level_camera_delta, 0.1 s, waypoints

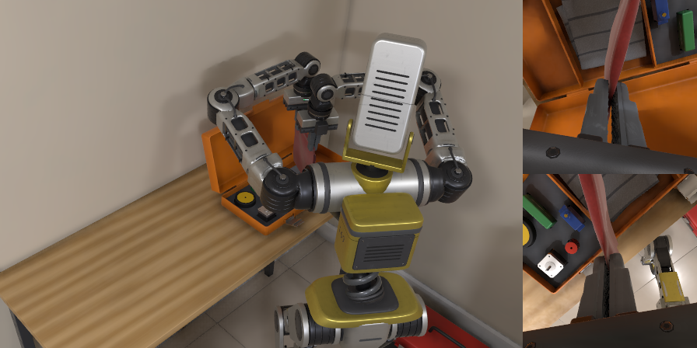R 209 982 1412, -3 100 10, 96 0 27, 2. L 178 981 1518, 1 100 1, -96 1 -27, 6. Base. Camera 1208, 4 61 79, 100 -6 0

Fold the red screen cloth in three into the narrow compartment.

R511501516501490500498 L503501513502491501498 B500500500
